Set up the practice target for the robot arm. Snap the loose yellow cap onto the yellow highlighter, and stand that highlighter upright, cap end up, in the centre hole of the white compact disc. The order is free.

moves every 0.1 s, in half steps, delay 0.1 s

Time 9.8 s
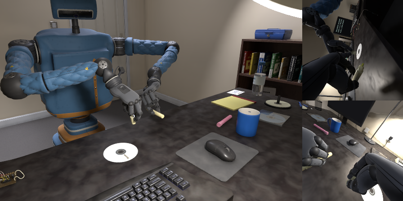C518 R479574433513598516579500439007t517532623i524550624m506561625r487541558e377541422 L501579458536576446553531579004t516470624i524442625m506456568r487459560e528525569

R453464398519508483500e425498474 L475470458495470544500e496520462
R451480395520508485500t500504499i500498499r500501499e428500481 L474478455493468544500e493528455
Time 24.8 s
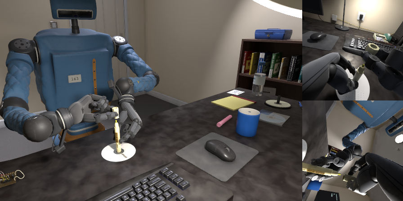C518 R467559407599508509494469595005t517530624i525558625m506545563r487542557e369566431 L471585409455570444414484548004t515469623i524442625m506456568r487458560e497560521

hold
hold
hold
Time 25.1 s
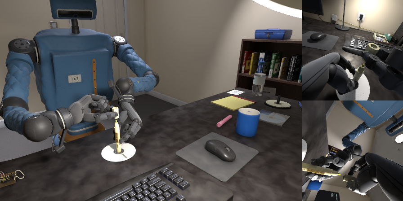C518 R467559407599509509494469595005t517530624i525558625m506545563r487542557e369566431 L471585409455570444414484548004t515469623i524442625m506456568r487458560e497560521

R501496502
hold
hold
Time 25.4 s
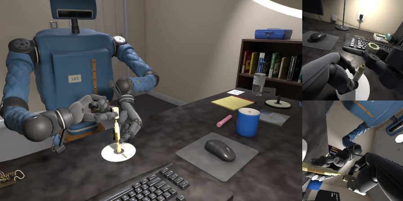C518 R467559407599509509494469595005t517530624i525558625m506545563r487542557e369565431 L471585409455570444414484548004t515469623i524442625m506456568r487458560e497560521

hold
R499500503499500503500
R499502503498500505500 L501498502
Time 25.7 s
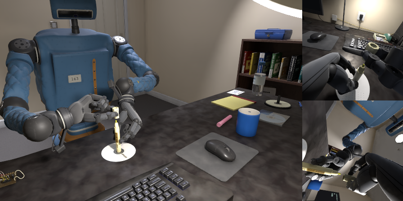C518 R467559407599509509494469595005t517530624i525558625m506545563r487542557e369565431 L471585409455570444414484548004t515469623i524442625m506456568r487458560e497560521

R499502503499502507500 L500500500
R499502503501502506500
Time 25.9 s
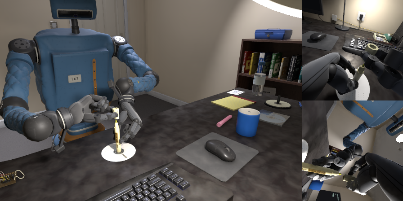C518 R467560407599512508495470595005t517530624i525558625m506545563r487542557e369565431 L471586409455570444414484548004t515469623i524442625m506456568r487458560e497560521

R499502503
L501498502t501495499i500505498
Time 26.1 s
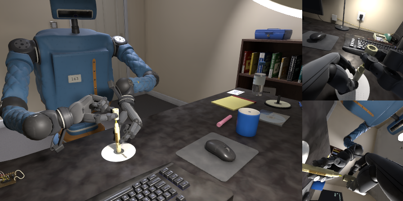C518 R467560407599513508496469595005t517530624i525558625m506545563r487542557e369565431 L471586408455570444414484548004t515469623i524442625m506456568r487458560e497560521

Lt501494499i500506498m500500499
R500496504 Lt501493499i499507498m500500498r500500499
